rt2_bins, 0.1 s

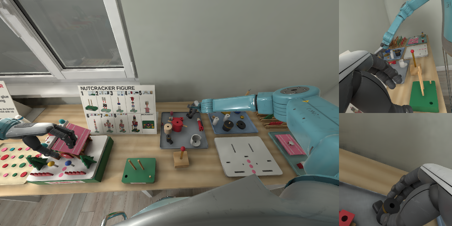R 564 -305 53, 15 26 -95, 87 -50 0, 25, tips 15 27 124, 24 66 125, 6 67 125. L 375 288 247, -41 -35 -84, -27 93 -26, 42, tips 15 -18 124, 24 -75 125, 6 -75 125. Base. Head -16 48. Camera 111 -22 624, 64 -18 -74, -28 -96 0

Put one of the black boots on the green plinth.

0 128 128 128 128 128 128 215 129 133 127 127 126 128 128 125 127 128 128 128 128 128 128 145 128 128 128 128 128 128 128 128 128 128 128 128 128 128
